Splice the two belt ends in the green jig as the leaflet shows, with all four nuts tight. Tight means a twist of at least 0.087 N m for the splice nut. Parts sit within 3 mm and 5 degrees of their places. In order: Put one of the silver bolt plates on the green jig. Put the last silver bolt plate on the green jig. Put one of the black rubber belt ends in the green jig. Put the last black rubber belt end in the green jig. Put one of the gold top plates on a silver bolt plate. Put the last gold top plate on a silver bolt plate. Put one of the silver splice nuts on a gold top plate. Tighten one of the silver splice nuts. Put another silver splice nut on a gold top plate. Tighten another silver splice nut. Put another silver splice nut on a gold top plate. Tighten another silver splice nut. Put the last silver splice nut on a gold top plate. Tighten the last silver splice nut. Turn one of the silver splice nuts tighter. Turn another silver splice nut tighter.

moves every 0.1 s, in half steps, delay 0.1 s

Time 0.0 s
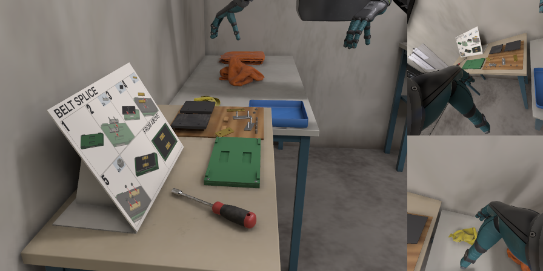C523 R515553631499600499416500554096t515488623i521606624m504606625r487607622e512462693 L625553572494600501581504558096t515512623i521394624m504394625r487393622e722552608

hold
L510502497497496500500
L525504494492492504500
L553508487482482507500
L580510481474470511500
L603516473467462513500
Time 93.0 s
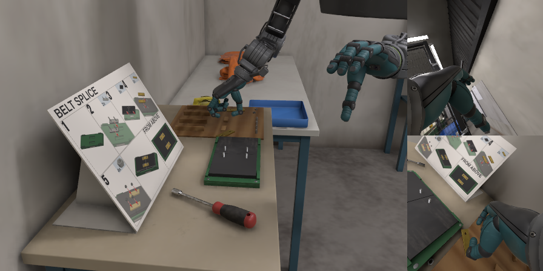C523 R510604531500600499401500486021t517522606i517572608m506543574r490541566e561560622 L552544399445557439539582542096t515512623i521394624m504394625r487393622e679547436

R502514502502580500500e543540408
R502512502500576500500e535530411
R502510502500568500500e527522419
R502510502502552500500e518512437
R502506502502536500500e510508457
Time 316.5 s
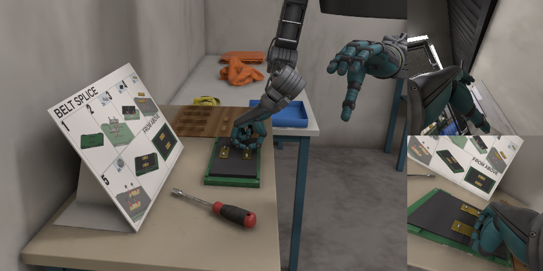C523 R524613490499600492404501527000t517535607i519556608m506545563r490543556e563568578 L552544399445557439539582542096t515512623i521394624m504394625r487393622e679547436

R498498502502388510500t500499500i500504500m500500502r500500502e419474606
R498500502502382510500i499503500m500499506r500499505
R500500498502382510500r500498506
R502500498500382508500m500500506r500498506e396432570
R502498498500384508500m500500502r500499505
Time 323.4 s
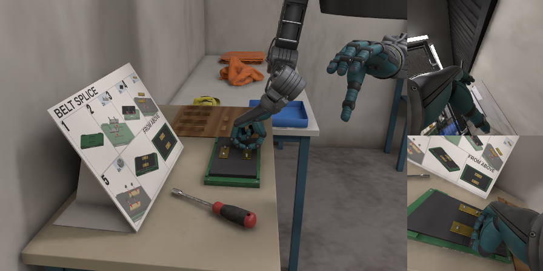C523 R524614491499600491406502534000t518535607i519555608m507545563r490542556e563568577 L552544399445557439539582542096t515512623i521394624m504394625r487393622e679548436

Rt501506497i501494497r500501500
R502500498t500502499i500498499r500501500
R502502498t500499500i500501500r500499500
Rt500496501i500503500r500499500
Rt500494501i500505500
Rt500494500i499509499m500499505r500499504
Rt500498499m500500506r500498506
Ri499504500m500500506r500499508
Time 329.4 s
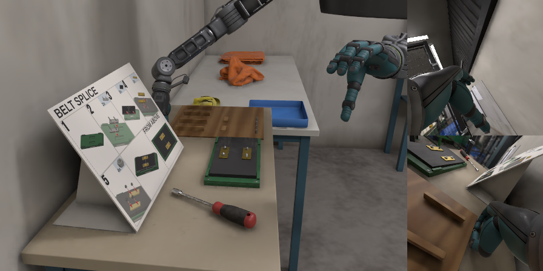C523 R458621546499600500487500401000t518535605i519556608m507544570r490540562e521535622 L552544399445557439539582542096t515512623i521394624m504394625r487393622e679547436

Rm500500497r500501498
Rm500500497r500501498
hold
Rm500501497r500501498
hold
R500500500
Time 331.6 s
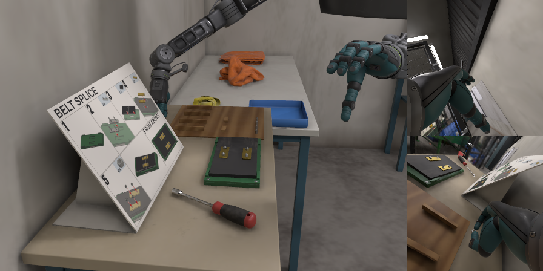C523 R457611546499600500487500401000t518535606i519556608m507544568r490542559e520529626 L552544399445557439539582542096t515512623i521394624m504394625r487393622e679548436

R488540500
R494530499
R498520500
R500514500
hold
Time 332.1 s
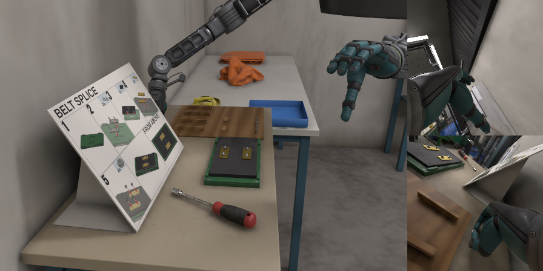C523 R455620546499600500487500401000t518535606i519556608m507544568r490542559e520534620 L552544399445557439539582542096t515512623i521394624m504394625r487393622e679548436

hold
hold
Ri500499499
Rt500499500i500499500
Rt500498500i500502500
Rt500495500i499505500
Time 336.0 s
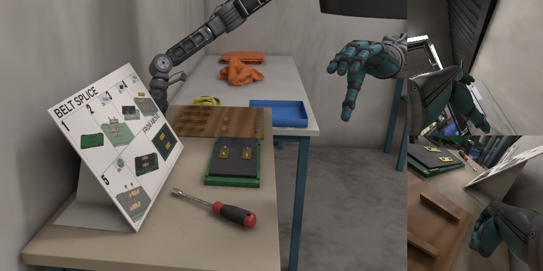C523 R456618547499600500487500401000t518535606i519555608m507543566r490541558e520533622 L552544399445557439539582542096t515512623i521394624m504394625r487393622e679547436

R500454502
R502462502
R500476500m500501499r500501499
R500488498
hold
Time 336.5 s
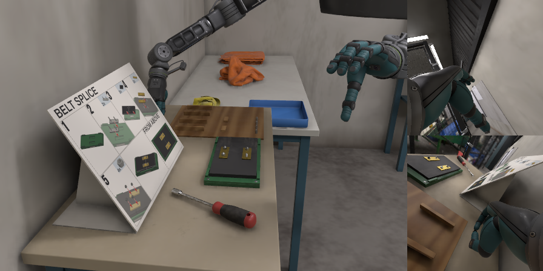C523 R456609547499600500487500401000t518535606i519555608m507544563r490542556e520529626 L552544399445557439539582542096t515512623i521394624m504394625r487393622e679547436

hold
hold
hold
R500500500500498500500e509516496
R500498498e517532493
Re522540489
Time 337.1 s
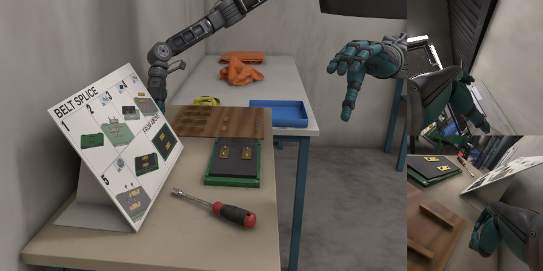C523 R456608547499600500487500401000t518535606i519555608m507544563r490543556e520530626 L552544399445557439539582542096t515512623i521394624m504394625r487393622e679547436

R500500498e524540487
Re525540483
R498500498500500502500e527542480
R498498498e526542478
Re525540474
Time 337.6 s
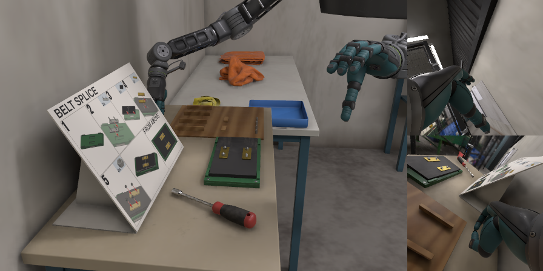C523 R456609547499600500487500401000t518535606i519555608m507544563r490543556e526540622 L552544399445557439539582542096t515512623i521394624m504394625r487393622e679547436

hold
hold
hold
hold
hold
R510498490500492500500
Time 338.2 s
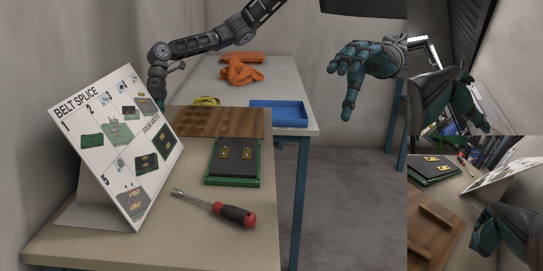C523 R456609547499600500487500401000t518535606i519555608m507544563r490543556e529545619 L552544399445557439539582542096t515512623i521394624m504394625r487393622e679547436

R522498479500482500500
R541496459500468498500
R556494444499454496500
R570492431499444496500
R577492425500438498500
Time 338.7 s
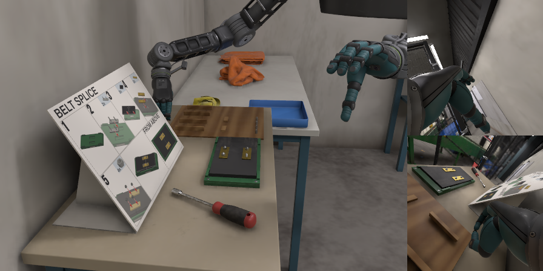C523 R465608538500600500512499401000t518535606i519555608m507544563r490543556e528545616 L552544399445557439539582542096t515512623i521394624m504394625r487393622e679547436

R580494421500436498500
R580494421501434496500
R578496421501434496500
R578498419501436496500
R578500421501436496500
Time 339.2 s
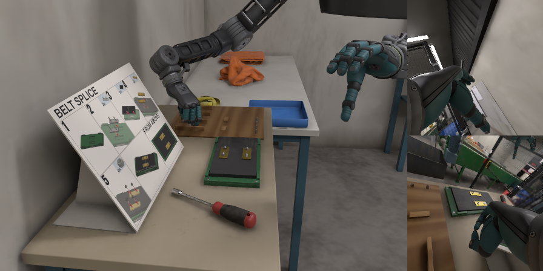C523 R485606518502600501564499423000t518535606i519555608m507544563r490543556e524547601 L552544399445557439539582542096t515512623i521394624m504394625r487393622e679547436

R578500419504436497500
R578498419504436497500
R580498419504436497500
R580498419504436497500
R578498419504436497500e502474389
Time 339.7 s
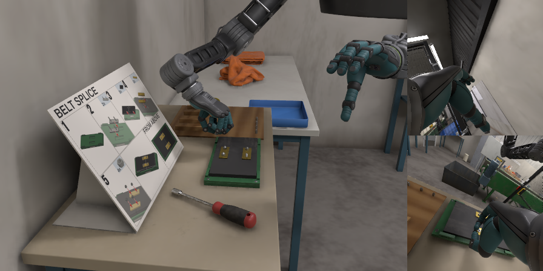C523 R505606497504600505595498469000t518535606i519555608m507544563r490543556e522547578 L552544399445557439539582542096t515512623i521394624m504394625r487393622e679547436

R576498421502438498500e499460392
R567502429502444498500e505456395
R552510445502456500500e518466409
R537518460502470500500
R520520480502484500500
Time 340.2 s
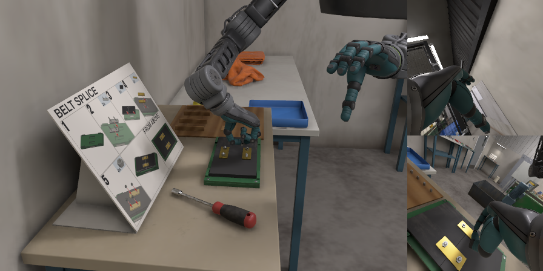C523 R521606481502600507599497513000t517535606i519555608m507544563r490543556e524538551 L552544399445557439539582542096t515512623i521394624m504394625r487393622e679548436

R509518492500494500500
hold
hold
R500502500
hold
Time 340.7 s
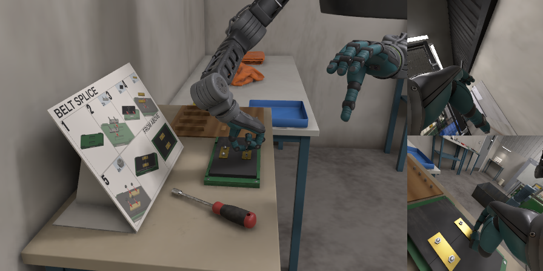C523 R524610479501600508598497521000t517535606i519555608m507544563r490543556e527537546 L552544399445557439539582542096t515512623i521394624m504394625r487393622e679548436

hold
hold
R498502500
R498504500
R500504500
R500504500
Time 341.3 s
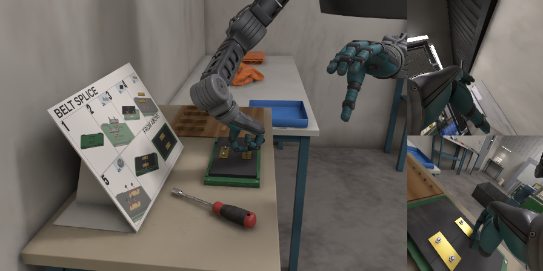C523 R524610479501600508598497521000t517535606i519555608m507544563r490543556e527537545 L552544399445557439539582542096t515512623i521394624m504394625r487393622e679548436

hold
R500504500
Rt501505497i501496498m500501500
R500504500
R500504500
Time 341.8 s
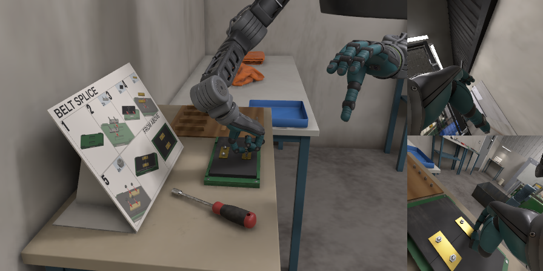C523 R524611479501600508598497520000t518535606i519555608m507545563r490543556e528537545 L552544399445557439539582542096t515512623i521394624m504394625r487393622e679548436

R500504500
R500504498
R500506500
hold
R500504500
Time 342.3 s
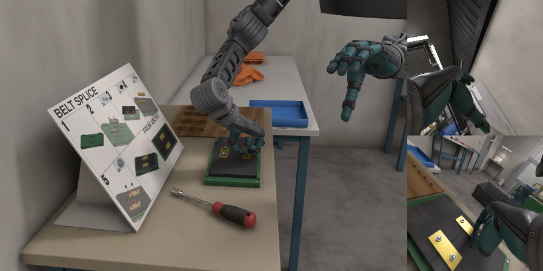C523 R524613479501600508598497521000t518535606i519556608m507545563r490543556e528537544 L552544399445557439539582542096t515512623i521394624m504394625r487393622e679548436

R500500500
hold
hold
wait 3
R498500500500514500500
R498500500500534502500t500506497i500493497
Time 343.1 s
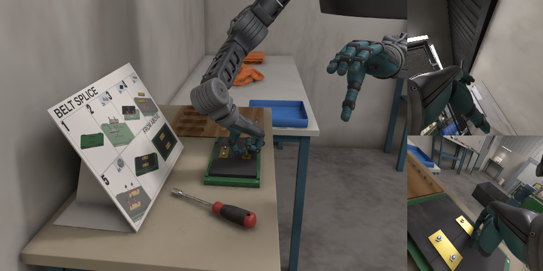C523 R524613479501600508598497521000t518535606i519556608m507545563r490543556e528537544 L552544399445557439539582542096t515512623i521394624m504394625r487393622e679548436

R498502500501566506500t501507496i501493496
R498502500502590508500t501508496i502492496
R496502501500606510500i502492496
R496502501500608510500
R496502503502608508500
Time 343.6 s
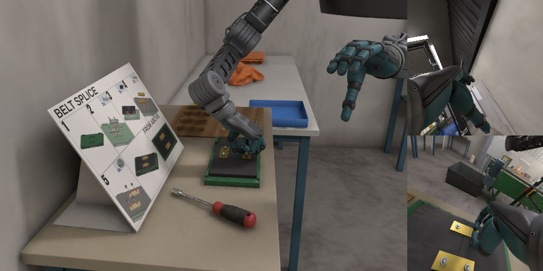C523 R523613478501600508593502463000t518535606i520555608m507545563r490543556e526546562 L552544399445557439539582542096t515512623i521394624m504394625r487393622e679547436

R496502503502608508500
R498502502500610510500
R499502504500608510500
R499502504500608508500
R500502502502608508500
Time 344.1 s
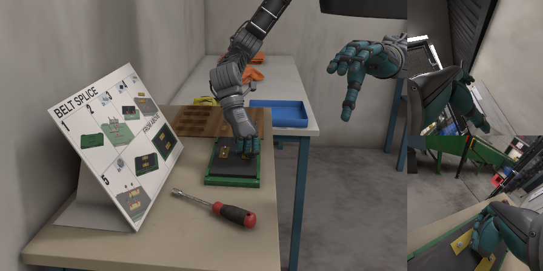C523 R522612479501600508525508403000t518535606i520555608m507545563r490543556e532556585 L552544399445557439539582542096t515512623i521394624m504394625r487393622e679547436

R500502502502608510500
R500502502502608510500
R502502502502610512500
R503502504502610512500e556520452
R503502504502610510500e531506441
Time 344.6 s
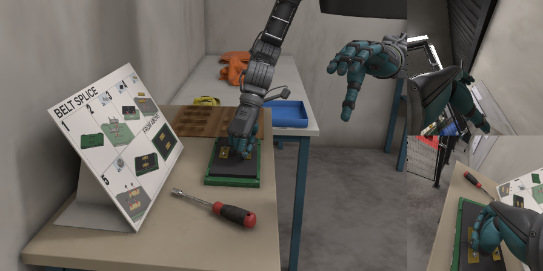C523 R522613480502600508437508423000t518535606i520555608m507545563r490543556e552565585 L552544399445557439539582542096t515512623i521394624m504394625r487393622e679547436

R501502504502602510500
R502502502504566507500
R502502500503528504500
hold
hold
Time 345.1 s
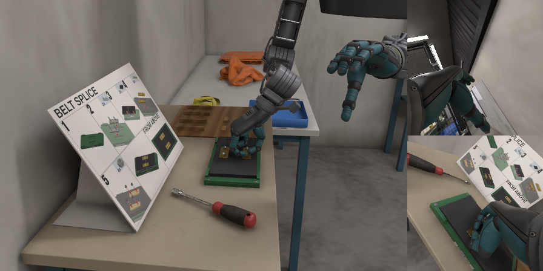C523 R522613480502600508402503479000t518535606i520555609m507545563r490543556e559567573 L552544399445557439539582542096t515512623i521394624m504394625r487393622e679548436

hold
R502500500500492500500t501504498i500496498
R502498498500482500500t501500500i500499500
R502498498499456496500t500498500i500502500
R502498498498424492500t500496500i500504500e446490558
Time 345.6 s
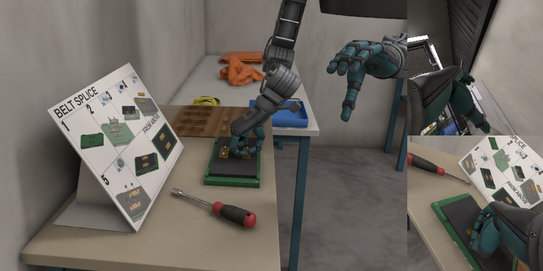C523 R522613480501600508403503474000t518535606i520555609m507545563r490543556e559567574 L552544399445557439539582542096t515512623i521394624m504394625r487393622e679547436

R498498500498402492500t499497500
R496498501498392492500t500499500i500504500m500500501r500500501
R500498498498390490500t500501500i499503499m500499505r500499505
R500498498498390488500m500498507r500497506
R498498498498392488500i499500499m499498508r500497507
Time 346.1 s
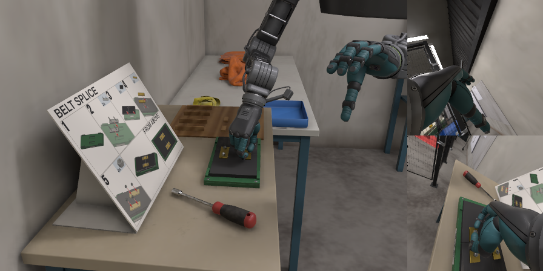C523 R522612479501600509451508413006t518532606i520561608m507545565r490542557e542561587 L552544399445557439539582542096t515512623i521394624m504394625r487393622e679547436

R498498498498394490500i499500500m499500506r500499505
R500500498498396490500r500500504
R500500498498396488500m500500502
R500498498498394488500
R502498498498392488500m500500501
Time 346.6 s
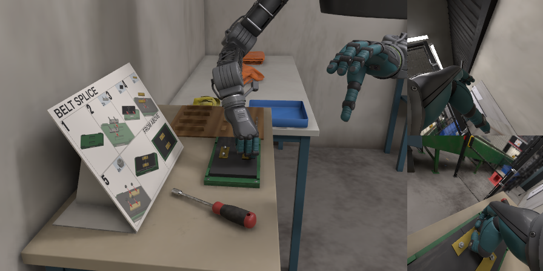C523 R522612479500600508539508408005t518533606i518562608m506544573r490540565e525550583 L552544399445557439539582542096t515512623i521394624m504394625r487393622e679547436

R502498498498390490500
R502500498500390490500
R502500500500390490500
R504502499500390490500
R502500500500406492500
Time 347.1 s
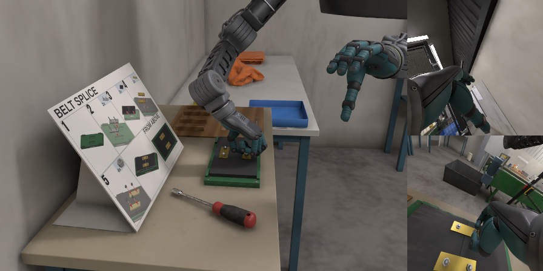C523 R523613478501600507597501478005t518533606i518562608m506543574r490540566e523541559 L552544399445557439539582542096t515512623i521394624m504394625r487393622e679548436

R502498500501444496500
hold
hold
hold
hold
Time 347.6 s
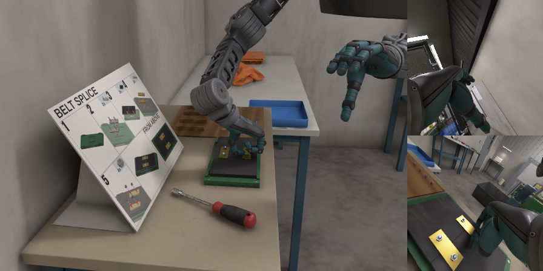C523 R524613479501600508598497521005t518533606i518562608m506543574r490540566e527536544 L552544399445557439539582542096t515512623i521394624m504394625r487393622e679547436

hold
Rt500504501i500495500
R498500500500502500500
R498500500500504500500i501495500
Rt500498500i501495500
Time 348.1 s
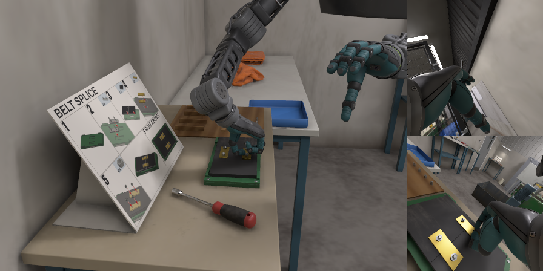C523 R524613479501600508598497520001t518535607i518558608m506543574r490540566e527536544 L552544399445557439539582542096t515512623i521394624m504394625r487393622e679547436

R502502502500504500500i500499499
R500502500500504500500t500501498i500497498m500500499r500500499
R498500500500510500500t501505497i501495496m500500497r500500497
R498500500500522502500t501507496i502493496
R498500500501554504500i501493496m500500497r500500497
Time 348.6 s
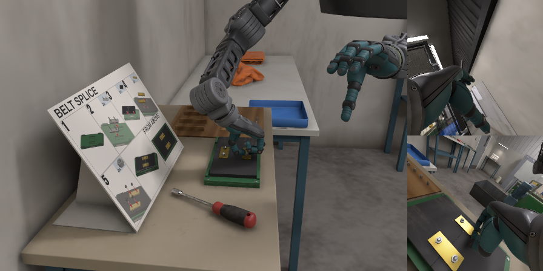C523 R524613479502600508599497514000t518535606i519556608m506544572r490540564e526536546 L552544399445557439539582542096t515512623i521394624m504394625r487393622e679547436

R498500500502586508500t500507497i501492496m500500497r500500497e473534597
R496500503502606510500m500500497
R496500501502610510500m500500497r500500497
R496502503500610508500m500500497r500501497
R496502503500610508500
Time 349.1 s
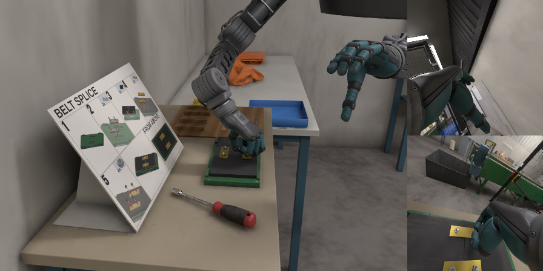C523 R523613478501600509580505441000t518535606i519556608m506544568r490540559e522544567 L552544399445557439539582542096t515512623i521394624m504394625r487393622e679547436

R498502502500608508500m500500497r500501498
R498502502500606508500
R498502502500604510500
R500502502500604510500m500501498r500501499
R500500502500606510500e574552512
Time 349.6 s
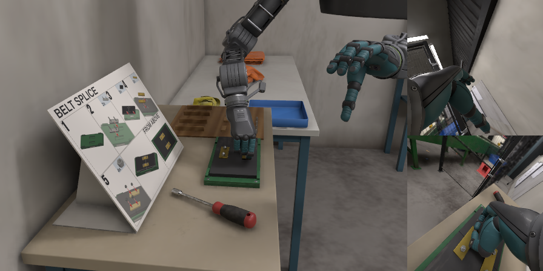C523 R522612479501600508502508400000t518535606i519556608m506544564r490541557e526551587 L552544399445557439539582542096t515512623i521394624m504394625r487393622e679547436

R500500502500608510500
R500500502502610510500
R500500502502612510500
R500500500502612510500
R502500500500608510500e572520422
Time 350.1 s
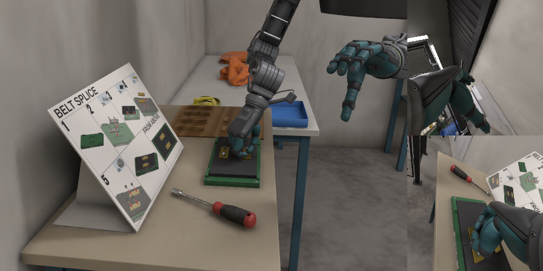C523 R522613480502600508427507432000t518535606i519556608m506545563r490542556e546563584 L552544399445557439539582542096t515512623i521394624m504394625r487393622e679547436

R502500500502576508500
R502500500501536506500
hold
hold
Rt501505498i501494497r500501499
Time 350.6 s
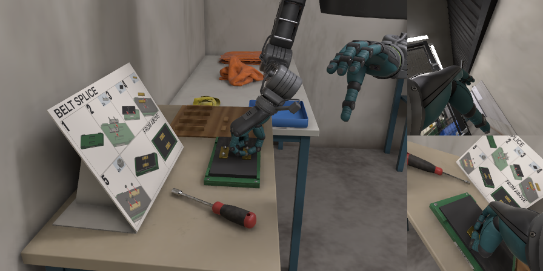C523 R522613480501600508402503479000t517535606i519556608m506545563r490542556e557566573 L552544399445557439539582542096t515512623i521394624m504394625r487393622e679548436

Rt501503499i501496498r500501500
Rt501502499i501497498m500500501
R500500498500490498500t500501499i500499499r500500501
R500498498500478498500t500499500i500501500m500500499r500499500
R500496498499448496500t500497501i499503500m500500499
R500496498499416494500t500496501i499504500
R498498500498396492500t500499500i499505500m500499504r500499503
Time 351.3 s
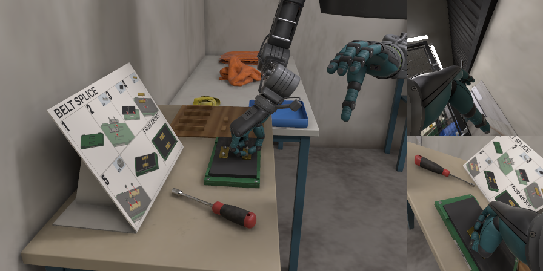C523 R522612480501600508407504463002t517534606i519557608m506545562r490542556e554566577 L552544399445557439539582542096t515512623i521394624m504394625r487393622e679548436

R498498498498390490500i500503500m500499506r500499505e412462561
R500500498498390490500m500500506r500499506
R498498498498390490500m500500506r500499506
R500500500498392488500m500500506r500499505
R500498498498394488500
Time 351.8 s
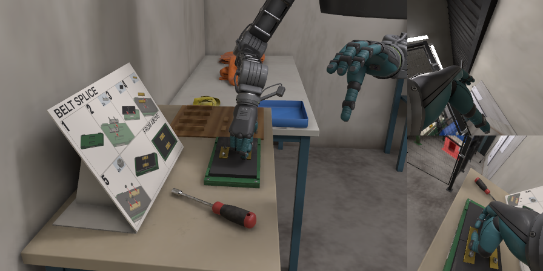C523 R522612479500600508474508404005t517533606i518561608m506544569r490541563e534557589 L552544399445557439539582542096t515512623i521394624m504394625r487393622e679547436

R498500498498396488500
R500500498498396490500m500500501
R502500498498394490500
R504498497500392490500
R502498500500392488500
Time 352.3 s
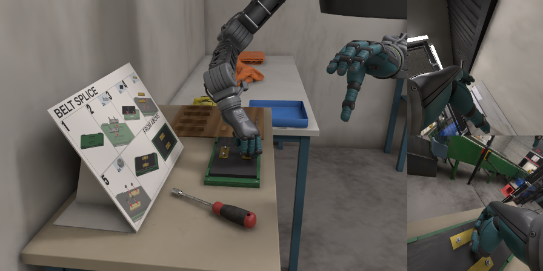C523 R522612478500600508552506415005t517533606i518561608m506543574r490540566e521546579 L552544399445557439539582542096t515512623i521394624m504394625r487393622e679548436

R502500500500390488500
R502502502500390490500
R502502500500390492500
R502500502501416494500
R500498502501458496500
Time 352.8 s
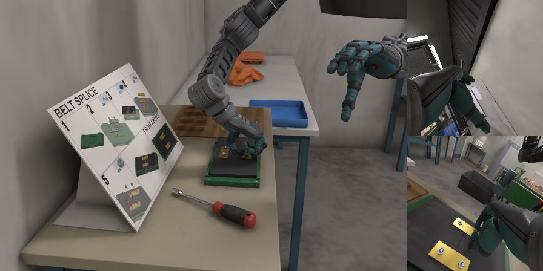C523 R524613479501600507600499493005t517533606i518561608m506543574r490540566e524538551 L552544399445557439539582542096t515512623i521394624m504394625r487393622e679548436

R499500504502488500500
hold
hold
hold
Rt500501500i500498500
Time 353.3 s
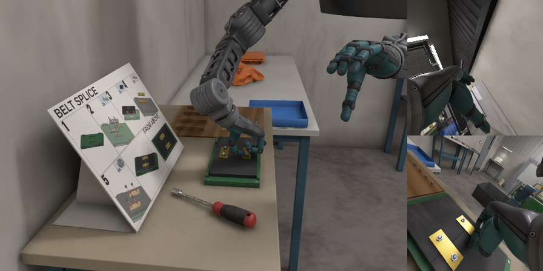C523 R524613479501600508598497521005t517533606i518561608m506543574r490540566e526535544 L552544399445557439539582542096t515512623i521394624m504394625r487393622e679547436

R500500500500502500500t500505500i500495500
Ri500495500
R500500500500504500500i500494500
Rt500497500i501494500
R500502500500504500500t500499499i500498498
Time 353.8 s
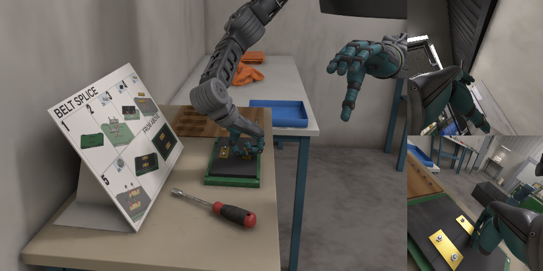C523 R524613479502600508598497519000t517536607i518557609m506543574r490540566e526535545 L552544399445557439539582542096t515512623i521394624m504394625r487393622e679547436

R500502500500504500500t501503497i501496496m500500498r500500499
R498502500500510502500t501507496i501495495m500500497r500500497
R498500500500522502500i501493496m500500497
R498500500501554504500t501508497i502492496m500500497r500500497
R498500500502586508500m500500497r500500497
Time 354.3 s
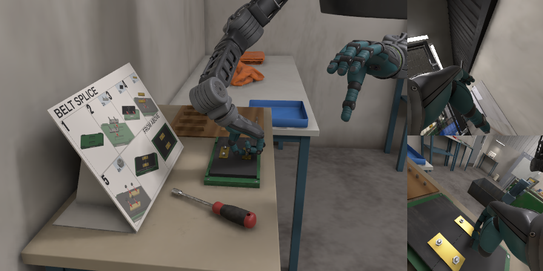C523 R524613479501600508599498511000t518535606i519556608m506544571r490540563e525536547 L552544399445557439539582542096t515512623i521394624m504394625r487393622e679547436

R496500501502604510500m500500497e477538619
R496502503502610508500m500500497r500500497
R498502502500610508500
R499502504500610508500t500507496m500500497r500501497
R500502502500606508500e522532587
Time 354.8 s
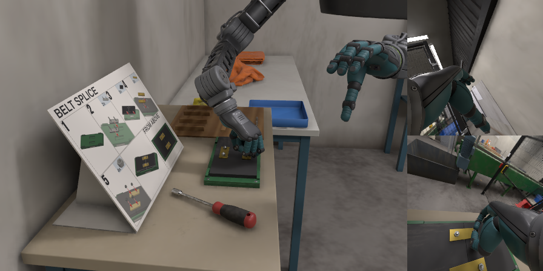C523 R522613478501600508568506427000t518536607i520556608m506544567r490540559e521545573 L552544399445557439539582542096t515512623i521394624m504394625r487393622e679547436

R500502502500606508500m500500497r500501498e542542569
R500502502502604510500
R502502502502604510500
R502502502500606510500m500501499r500502499e576552511
R502502502500608510500
